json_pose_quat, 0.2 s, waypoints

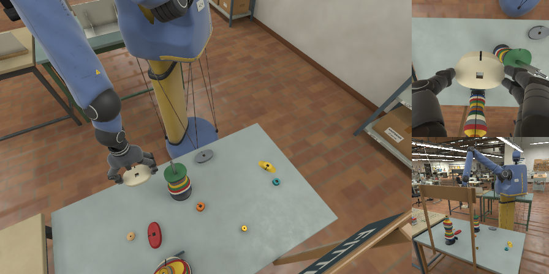R 121 -853 356, -1 -1 -100, 76 65 -1, 101, tips 0 -65 177, 15 59 178, -15 59 178. Base. Camera 476 -1096 1076, -16 55 -82, 96 27 -1
{"arm": {"position": [0.121, -0.853, 0.356], "rotation": [0.000, -0.419, -0.908, 0.007], "gripper": 0.101, "thumb": [0.000, -0.065, 0.177], "index": [0.015, 0.059, 0.178], "middle": [-0.015, 0.059, 0.178]}, "base": [0.000, 0.000, 0.000]}

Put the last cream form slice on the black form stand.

{"arm": {"position": [0.159, -0.817, 0.385], "rotation": [0.000, -0.403, -0.915, 0.000], "gripper": 0.087, "thumb": [0.000, -0.035, 0.175], "index": [0.015, 0.036, 0.176], "middle": [-0.015, 0.035, 0.177]}}
